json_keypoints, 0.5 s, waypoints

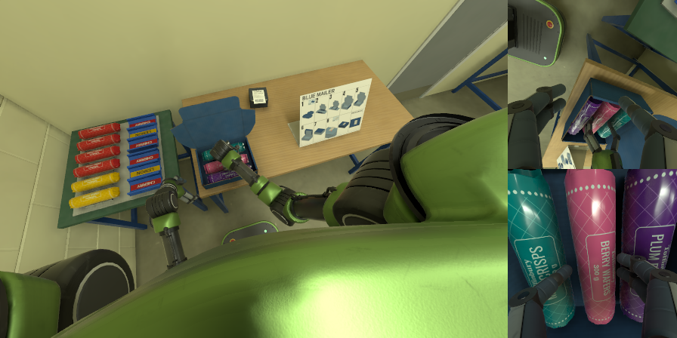R 534 5 60, 0 0 -100, -100 0 0, 65, tips 0 -38 145, 12 43 147, -12 43 147. L 398 197 142, 20 -25 -95, 93 35 11, 76, tips 0 47 145, 12 -46 146, -12 -46 147. Base. Camera 87 -17 893, 39 -12 -91, -30 -95 0
{"right": {"points": [534.0, 4.9, 179.7, 576.6, 4.7, 59.8, 492.0, 4.5, 59.6], "thumb": [0.0, -38.5, 145.2], "index": [11.5, 43.2, 146.9], "middle": [-11.5, 43.1, 146.6]}, "left": {"points": [373.5, 227.2, 255.9, 442.6, 213.8, 147.4, 352.7, 180.5, 137.2], "thumb": [0.0, 47.4, 145.4], "index": [11.5, -46.0, 146.5], "middle": [-11.5, -46.2, 146.6]}, "base": [0.0, 0.0, 0.000]}

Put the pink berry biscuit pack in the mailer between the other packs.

{"right": {"points": [533.2, 0.6, 264.7, 594.1, 1.0, 144.9, 473.0, 1.3, 144.5], "thumb": [0.0, -57.8, 145.1], "index": [11.5, 57.7, 146.0], "middle": [-11.5, 61.3, 145.7]}, "left": {"points": [440.2, 256.7, 278.6, 500.5, 226.4, 172.1, 429.1, 197.7, 167.8], "thumb": [0.0, 37.4, 145.4], "index": [11.5, -37.6, 146.5], "middle": [-11.5, -37.6, 146.6]}}
